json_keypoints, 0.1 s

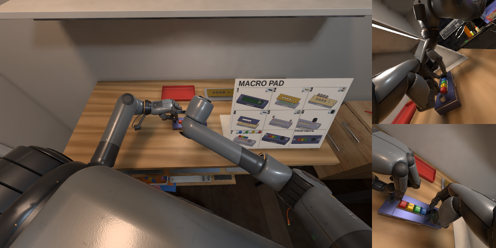R 502 129 55, 0 0 -100, 99 17 0, 5, tips 17 31 124, 25 61 125, 6 44 75, -13 40 67. L 477 210 56, 31 -50 -80, -42 69 -59, 0, tips 23 -41 81, 22 -35 118, 6 -44 75, -13 -41 67. Head 22 56. Camera 116 27 595, 52 21 -83, 37 -93 0
{"right": {"points": [502.2, 129.3, 174.6, 489.8, 126.8, 54.6, 514.7, 131.0, 54.6], "thumb": [17.2, 30.6, 123.6], "index": [24.7, 60.8, 124.7], "middle": [5.6, 43.9, 74.7], "ring": [-13.1, 40.3, 66.9]}, "left": {"points": [439.5, 270.6, 152.5, 472.9, 217.0, 49.9, 481.3, 203.2, 61.8], "thumb": [23.0, -41.5, 81.3], "index": [22.5, -34.6, 117.7], "middle": [5.6, -43.7, 75.3], "ring": [-13.1, -40.6, 66.9]}, "head": [0.382, 0.978]}

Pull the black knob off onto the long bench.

{"right": {"points": [502.4, 129.1, 176.4, 487.9, 126.4, 56.4, 517.0, 131.3, 56.4], "thumb": [16.2, 26.7, 123.6], "index": [25.2, 64.5, 124.8], "middle": [5.6, 43.9, 74.3], "ring": [-13.3, 40.2, 66.3]}, "left": {"points": [435.1, 277.9, 157.7, 468.4, 224.4, 55.1, 476.8, 210.6, 67.0], "thumb": [23.4, -43.8, 80.6], "index": [23.0, -40.7, 121.3], "middle": [5.6, -43.6, 75.2], "ring": [-13.2, -40.6, 66.8]}}
